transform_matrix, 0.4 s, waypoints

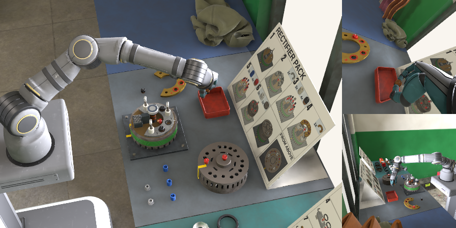R 634 44 97, -1 0 -100, 73 68 -1, 4, tips 16 26 91, 15 49 92, 5 37 54. Base. Camera 315 -1001 1279, 12 64 -76, 98 -21 -2
matrix: -0.682 0.731 -0.009 0.634 0.731 0.682 -0.001 0.044 0.006 -0.007 -1.000 0.097; gripper: 0.004; thumb: 0.016 0.026 0.091; index: 0.015 0.049 0.092; middle: 0.005 0.037 0.054
base: 0.000 0.000 0.000

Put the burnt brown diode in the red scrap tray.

matrix: -0.791 0.612 0.003 0.664 0.612 0.791 0.000 0.067 -0.002 0.002 -1.000 0.040; gripper: 0.000; thumb: 0.015 0.031 0.089; index: 0.016 0.045 0.090; middle: 0.005 0.038 0.053
